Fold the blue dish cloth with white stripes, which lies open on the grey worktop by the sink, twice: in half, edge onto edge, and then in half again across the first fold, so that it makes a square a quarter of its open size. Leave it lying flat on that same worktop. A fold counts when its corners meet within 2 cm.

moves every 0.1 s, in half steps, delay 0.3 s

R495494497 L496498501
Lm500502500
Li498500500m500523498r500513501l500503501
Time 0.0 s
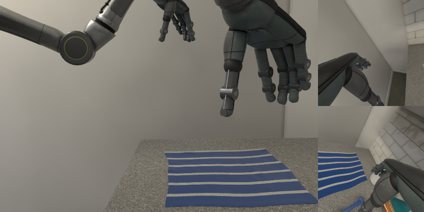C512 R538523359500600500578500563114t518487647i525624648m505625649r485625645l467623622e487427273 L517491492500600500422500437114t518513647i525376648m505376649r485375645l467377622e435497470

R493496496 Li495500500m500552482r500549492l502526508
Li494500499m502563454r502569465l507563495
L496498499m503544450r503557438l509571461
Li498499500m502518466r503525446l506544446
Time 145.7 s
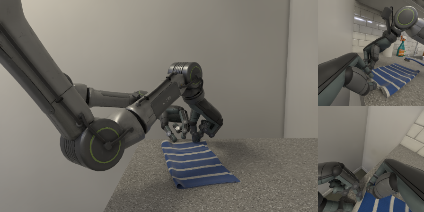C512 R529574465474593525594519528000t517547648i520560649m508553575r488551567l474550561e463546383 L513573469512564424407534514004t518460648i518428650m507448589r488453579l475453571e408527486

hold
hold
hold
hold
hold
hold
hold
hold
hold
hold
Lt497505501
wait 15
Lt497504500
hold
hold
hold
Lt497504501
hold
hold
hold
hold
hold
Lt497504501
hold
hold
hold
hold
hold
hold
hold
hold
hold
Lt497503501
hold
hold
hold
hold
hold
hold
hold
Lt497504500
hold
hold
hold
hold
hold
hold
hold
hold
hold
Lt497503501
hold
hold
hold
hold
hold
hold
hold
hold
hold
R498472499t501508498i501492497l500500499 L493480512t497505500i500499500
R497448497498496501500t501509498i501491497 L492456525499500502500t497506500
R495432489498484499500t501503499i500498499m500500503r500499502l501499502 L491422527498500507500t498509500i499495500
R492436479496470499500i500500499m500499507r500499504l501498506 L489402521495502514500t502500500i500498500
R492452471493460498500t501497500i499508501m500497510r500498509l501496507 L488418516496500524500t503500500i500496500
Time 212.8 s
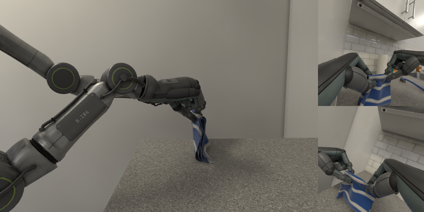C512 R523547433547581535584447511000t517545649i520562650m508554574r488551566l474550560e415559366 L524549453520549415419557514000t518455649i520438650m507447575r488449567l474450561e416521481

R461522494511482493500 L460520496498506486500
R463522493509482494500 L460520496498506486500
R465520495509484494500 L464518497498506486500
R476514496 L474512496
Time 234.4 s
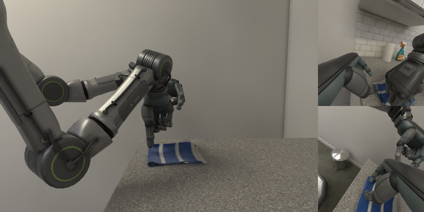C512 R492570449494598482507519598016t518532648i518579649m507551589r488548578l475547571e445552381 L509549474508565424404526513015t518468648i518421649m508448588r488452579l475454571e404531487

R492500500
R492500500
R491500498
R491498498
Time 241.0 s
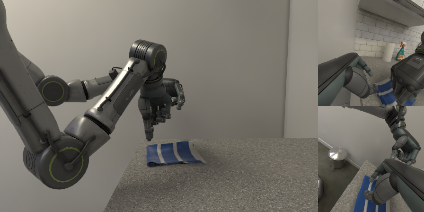C512 R492562444503599485510515598016t518532648i518579649m507551589r488548578l475547571e442554379 L509549474508565424404526513015t518468648i518421649m508448588r488452579l475454571e404531487

R517486431509504463500
R517494431509504463500
R517502429511504462500
R517510429510502460500
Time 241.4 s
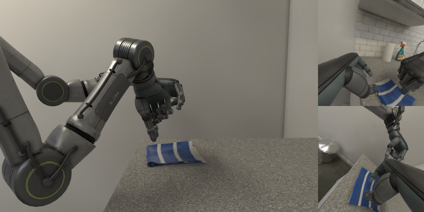C512 R495559434522597490514507599016t518532648i518579649m507551589r488548578l475547571e435557368 L509549474508565424404526513015t518468648i518421649m508448588r488452579l475454571e404531487

R517514429510502460500
R517516431508504461500
R517516431508504461500
R517516431511504462500
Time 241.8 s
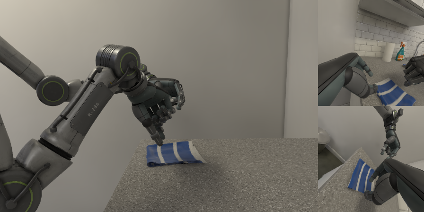C512 R499559423542591495516498599016t518532648i518579649m507551589r488548578l475547571e424559354 L509549474508565424404526513015t518468648i518421649m508448588r488452579l475454571e404531487

R517516431511504462500
R517516431511504462500
R517518431510504460500
R517518431510502460500
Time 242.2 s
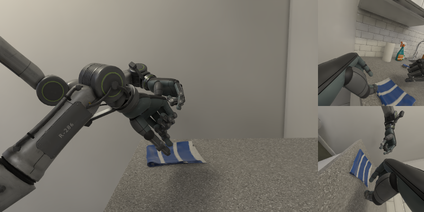C512 R503561412560580499517489598016t518532648i518579649m507551589r488548578l475547571e412558338 L509549474508565424404526513015t518468648i518421649m508448588r488452579l475454571e404531487

R516518434510502460500
R514514443508502467500
R511512454507504473500
R504506470504502482500
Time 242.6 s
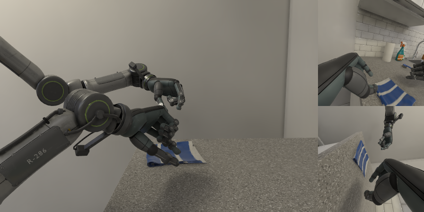C512 R507564401575566502515480597016t518532648i518579649m507551589r488548578l475547571e402554322 L509549474508565424404526513015t518468648i518421649m508448588r488452579l475454571e404531487

hold
R498500494
hold
hold
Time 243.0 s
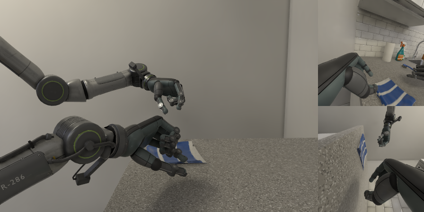C512 R510565394584555503513474596016t518532648i518579649m507551589r488548578l475547571e397551315 L509549474508565424404526513015t518468648i518421649m508448588r488452579l475454571e404531487

hold
R493492514498500507500 L499500498502500499500
R487488530496498516500 L505502495503500497500
R484484550493498527500 L508504492
R482482558492498533500 L512506489505500495500
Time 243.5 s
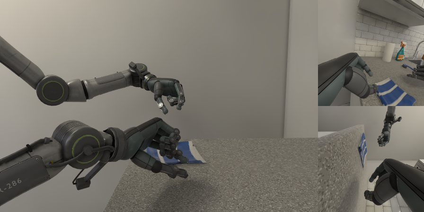C512 R510565394584554503513475596016t518532648i518579649m507551589r488548578l475547571e398551315 L509549474508565424404526513015t518468648i518421649m508448588r488452579l475454571e404531487

R481478563491498536500 L512506489505500495500
R480478565489496538500 L513506488507500494500
R478478566489496538500 L513506488507500494500
R478478566490496540500 L513506488507500496500
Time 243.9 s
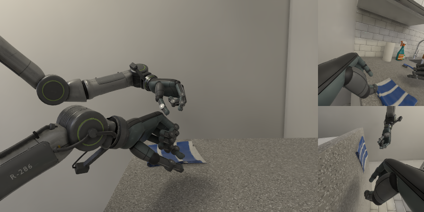C512 R508564401576565501515480597016t518532648i518579649m507551589r488548578l475547571e403555326 L511550473509566425405528513015t518468648i518421649m508448588r488452579l475454571e405530486

R478478566490496540500 L513506488507500496500
R480478565490496540500 L513506488507500494500
R480480565490496540500 L513506486507500494500
R480480565489496538500 L513506486507500494500
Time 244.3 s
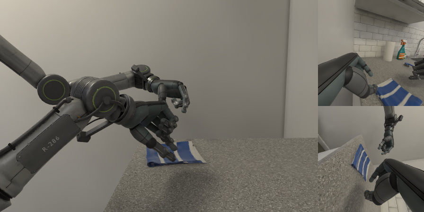C512 R504562411561579499517489598016t518532648i518579649m507551589r488548578l475547571e415559341 L514552471511568428406530514015t518468648i518421649m508448588r488452579l475454571e407529484

R480482565489496538500 L513508486507500494500
R480484565489498538500 L513508486507500494500
R480492567489498538500 L517514485507502494500
R480500567491498536500 L520520482507502494500
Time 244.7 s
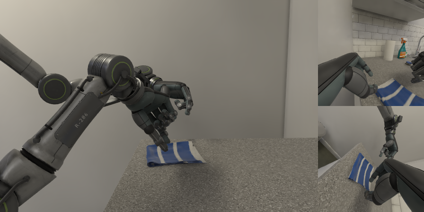C512 R500559422543590495516498599016t518532648i518579649m507551589r488548578l475547571e428559356 L516553469513571430407532516015t518468648i518421649m508448588r488452579l475454571e408529483

R480508567491496536500 L522526482507500494500
R478514566491496536500 L522528480507500494500
R478516566491496536500 L524526479507500494500
R480516565492498533500 L524526479507500494500
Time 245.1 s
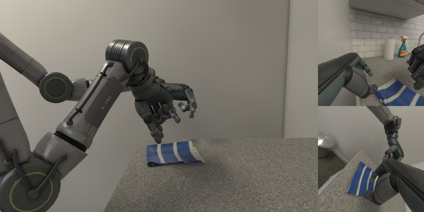C512 R497559432524597490514507599016t518532648i518579649m507551589r488548578l475547571e438557369 L520556467514573433408534518015t518468648i518421649m508448588r488452579l475454571e410527481

R481518563492498531500 L522528480507500494500
R482520556493498529500 L518530483
R486526541495498520500 L513530486505500497500
R490530525 L506532492
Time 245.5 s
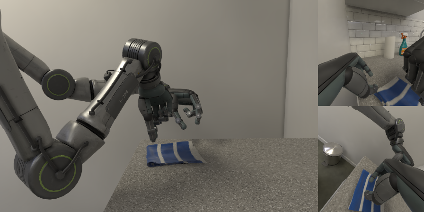C512 R493562443505599485510515598016t518532648i518579649m507551589r488548578l475547571e444553379 L524561464516575435409536519015t518468648i518421649m508448588r488452579l475454571e414524480

R493532512501500504500 L499532496
R495530505 L498528499
R496522501 L496522499
R498516501 L496518501
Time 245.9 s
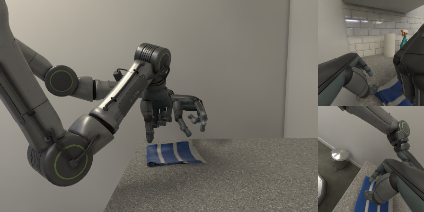C512 R491567449494598482507519598016t518532648i518579649m507551589r488548578l475547571e445552383 L527567462517576437409537520015t518468648i518421649m508448588r488452579l475454571e416522480

R498512501500500500500 L496514501
R498510501 L496512499
L496506499t500501500
hold
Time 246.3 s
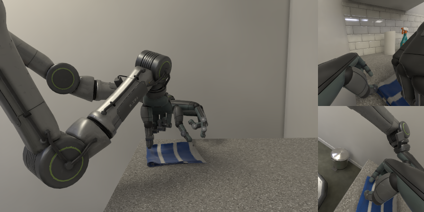C512 R491571449494598482507518598016t518532648i518579649m507551589r488548578l475547571e444553382 L527571462517576437409537520015t518468648i518421649m508448588r488452579l475454571e417520481

R498500499 Lt498503500
hold
Lt497504500
hold
